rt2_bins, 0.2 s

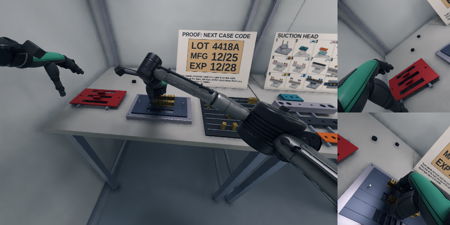R 637 39 38, 1 4 -100, 99 -16 0, 15, tips 15 25 124, 15 68 125, 6 43 73, -10 41 63, -22 40 57. L 612 332 151, 24 -4 -97, -96 15 -24, 96, tips 15 12 123, 21 -106 124, 4 -106 125, -13 -107 122, -28 -104 102. Base. Camera 181 -4 373, 74 -4 -67, -5 -100 1

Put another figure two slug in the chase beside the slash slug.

0 127 128 136 128 128 128 215 128 128 128 128 128 128 128 128 129 128 128 130 128 128 128 128 128 128 128 128 128 0 128 128 128 128 128 128 128 128 128 128 128 128 128 128 128 128 128 128
